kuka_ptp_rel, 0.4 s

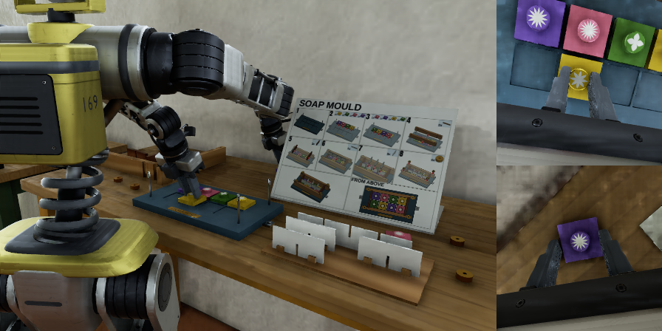R joints 70 29 -76 40 53 -72 75, 625 -391 874, 19 -33 -92, -86 -50 0, 48. L joints 86 -12 -113 103 -124 70 -84, 298 -145 888, 33 -20 -92, -50 -87 0, 23. Torso joints 461. Base. Camera -603 -358 1233, 96 7 -29, 7 -100 0

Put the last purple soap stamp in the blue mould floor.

R: PTP_REL {A1 -0.39, A2 -1.09, A3 0.19, A4 -2.74, A5 0.03, A6 1.43, A7 -1.20}
L: PTP_REL {A1 -0.57, A2 -0.25, A3 -0.65, A4 -0.58, A5 -0.54, A6 -0.41, A7 0.13}
L: GRIP(0.0)
